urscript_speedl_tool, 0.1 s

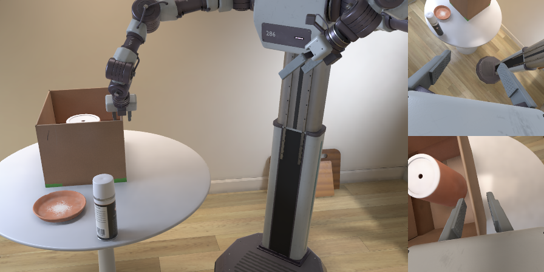R -301 676 1581, -11 82 56, 98 0 19, 44. L 262 344 1171, -53 72 45, 69 6 72, 104. Camera 905, 1 42 91, 100 -3 0

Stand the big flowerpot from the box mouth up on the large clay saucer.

speedl(in_tool([0.000, 0.000, 0.000, -0.03, 0.03, -0.01]), a=5) # right
rq_move(140) # right
speedl(in_tool([0.000, 0.000, 0.000, 0.00, 0.00, 0.00]), a=5) # left
rq_move(0) # left
